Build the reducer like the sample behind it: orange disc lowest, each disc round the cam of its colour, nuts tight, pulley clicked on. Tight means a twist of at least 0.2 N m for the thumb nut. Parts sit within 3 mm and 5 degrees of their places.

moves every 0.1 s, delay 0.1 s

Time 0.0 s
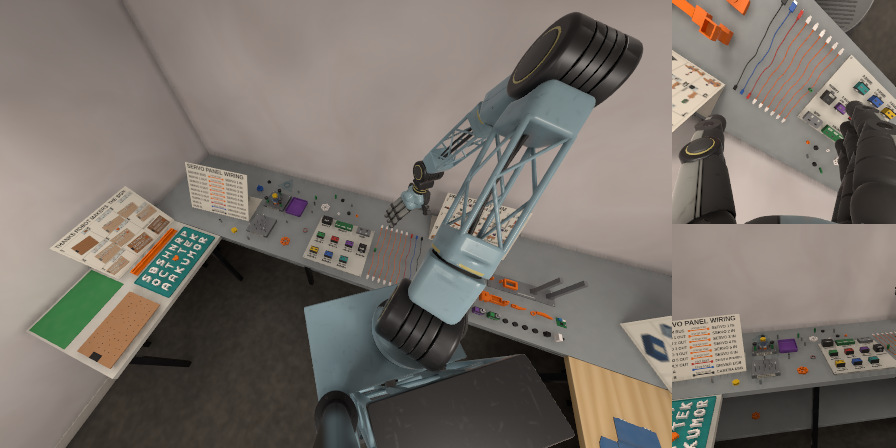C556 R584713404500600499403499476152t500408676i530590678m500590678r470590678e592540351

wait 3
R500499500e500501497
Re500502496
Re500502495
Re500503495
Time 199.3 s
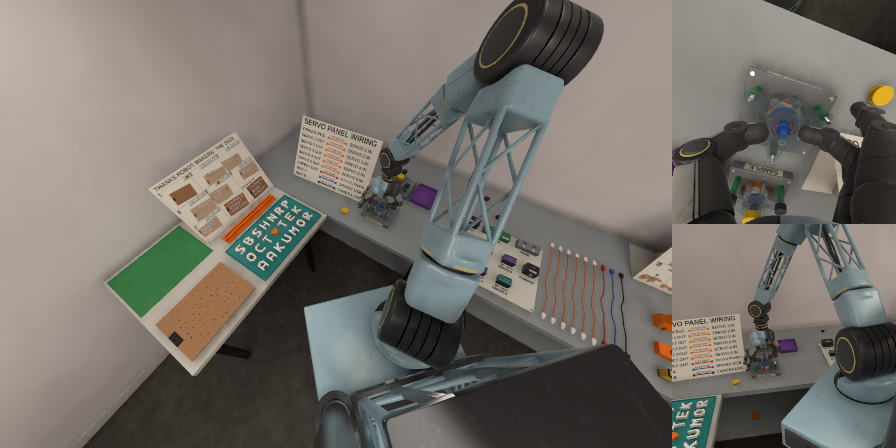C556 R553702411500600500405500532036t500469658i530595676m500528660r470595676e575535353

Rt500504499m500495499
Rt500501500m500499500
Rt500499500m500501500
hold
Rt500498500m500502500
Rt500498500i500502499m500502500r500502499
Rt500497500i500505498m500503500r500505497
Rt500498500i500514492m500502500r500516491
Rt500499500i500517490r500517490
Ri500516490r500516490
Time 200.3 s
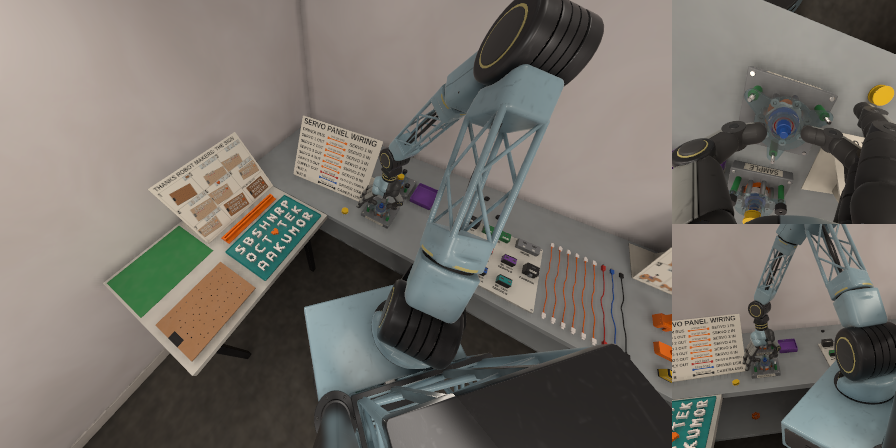C556 R553702411500600500405500532042t500466658i530604671m500532660r470605671e575535353

Ri500511492r500512491
Ri500509494r500510493
Ri500507495r500507495
Ri500506496r500505496
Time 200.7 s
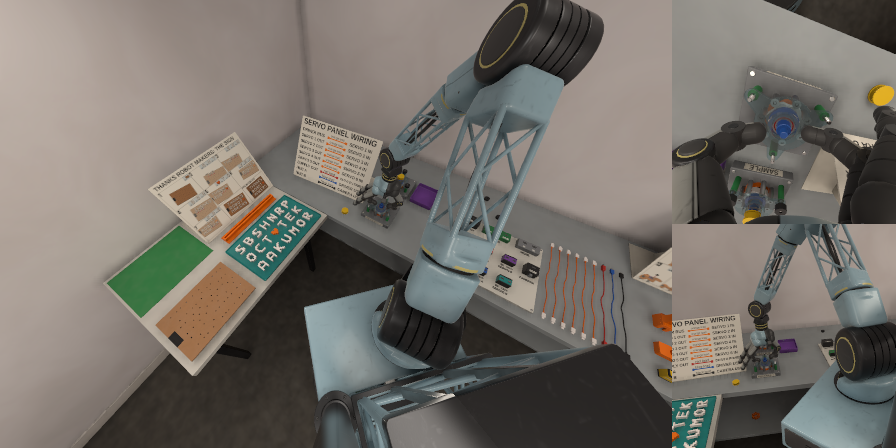C556 R553702411500600500405500532042t500466658i530620660m500532660r470621660e575535353

Ri500503497
hold
hold
R500486500
R500471499
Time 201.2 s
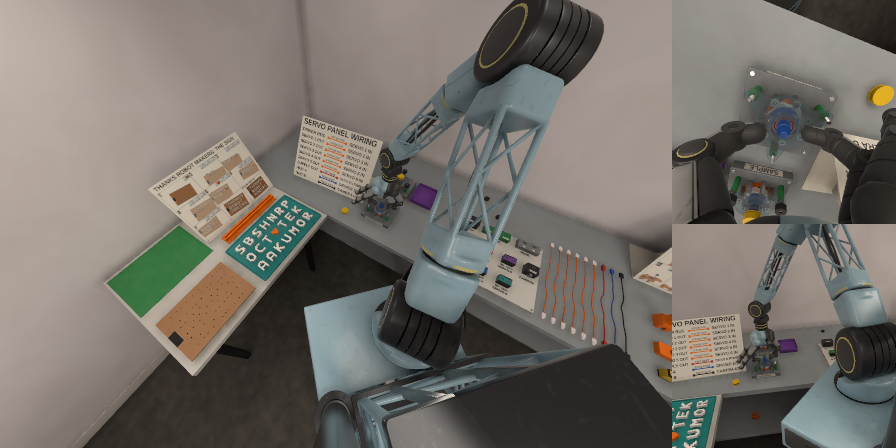C556 R553702411500600500405500532042t500466658i530624657m500532660r470624657e575533352

R500460499
R501459500
R510469504499501500500
R521482508499503500500
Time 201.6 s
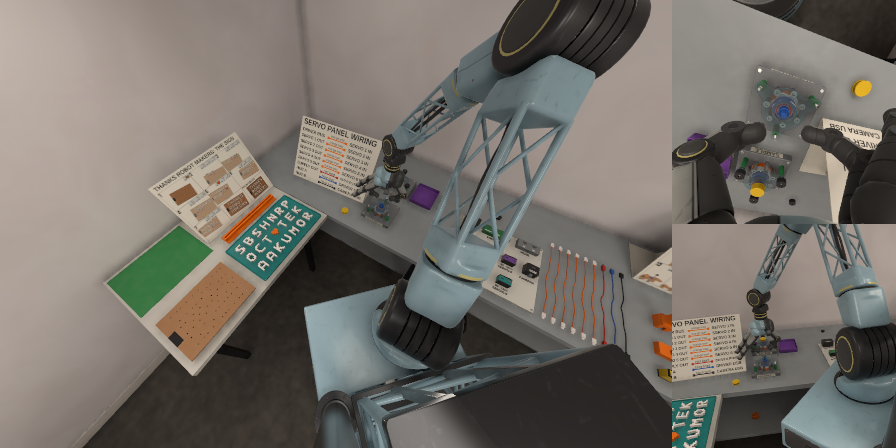C556 R553685411500600501405500532042t500466658i530624657m500532660r470624657e576525341

R536491516500505500500
R547495521500506500500e525509500
R553499524500508500500
R556502526500508500500
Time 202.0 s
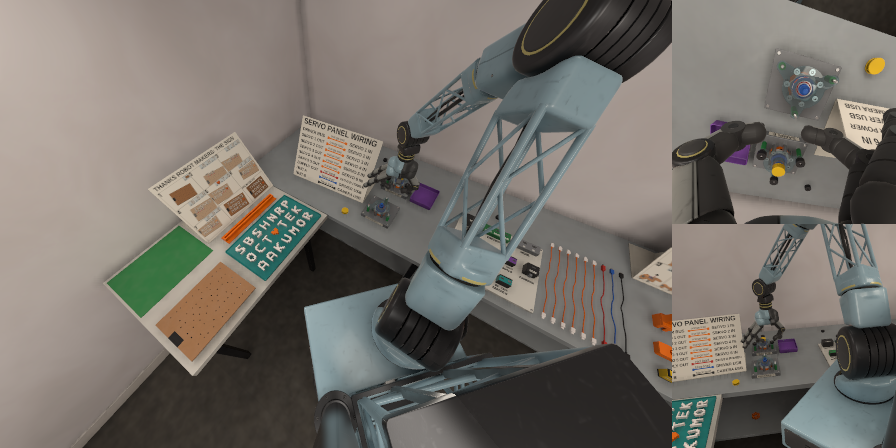C556 R570681419500600500408500539042t500466658i530624657m500532660r470624657e585528340

R555503528500508500500
R553504530500509500500
R550507535500510499500
R545509540501510499500
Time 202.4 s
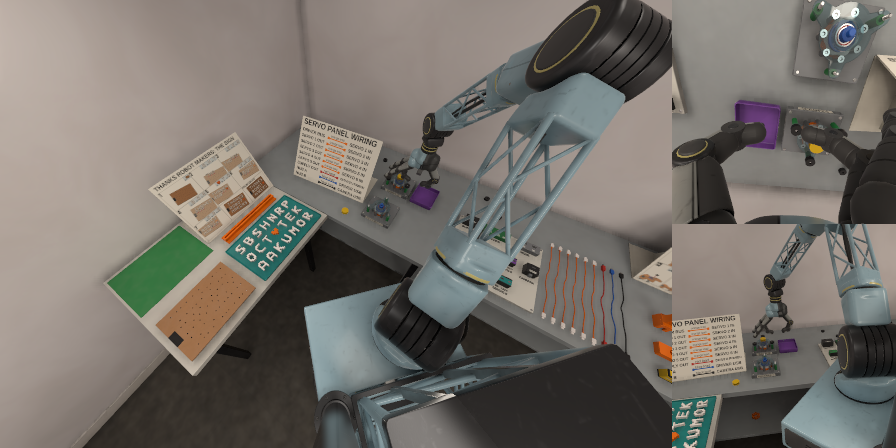C556 R594683432499600499414500551042t500466658i530624657m500532660r470624657e595538346

R537510546501511499500
R527512551501512499500
R510514556501513499500e499540536
R495515558501512499500
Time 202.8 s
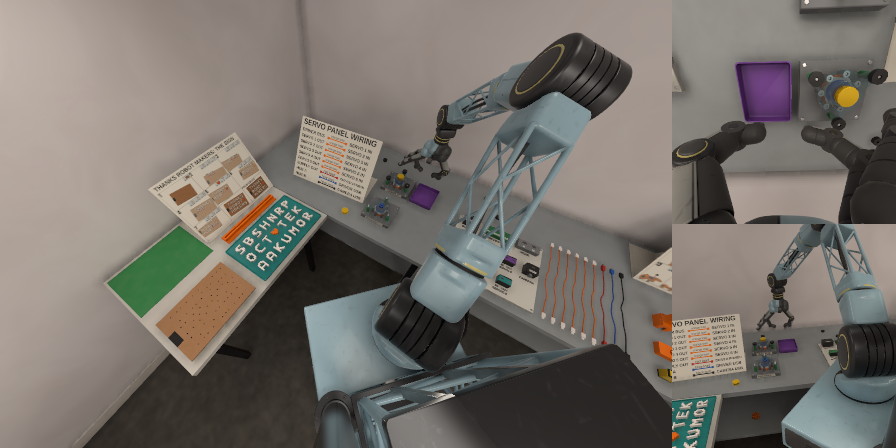C556 R608687449499600499423500564042t500466658i530624657m500532660r470624657e599550356

R482514557501511499500
R472514555501510499500
R465514552501509499500
R461514549501509499500
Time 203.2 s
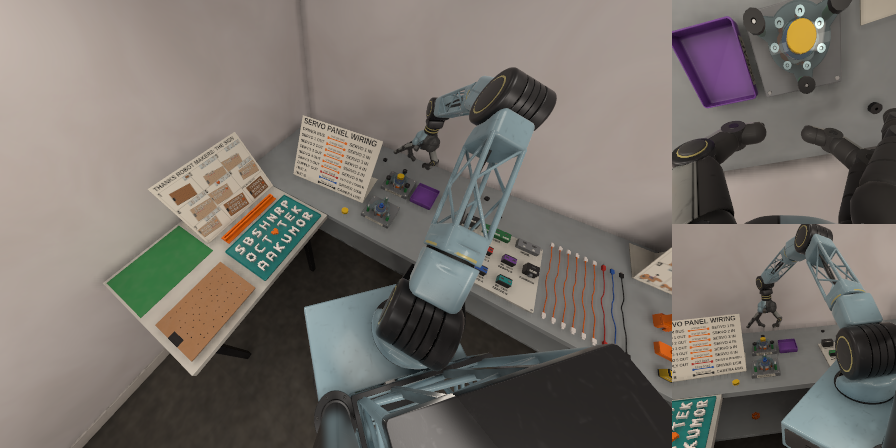C556 R601694476499600499436501577042t500466658i530624657m500532660r470624657e590573377

R458515547502508499500
R457515545502507499500
R458516541501507500500
R460517537501506500500
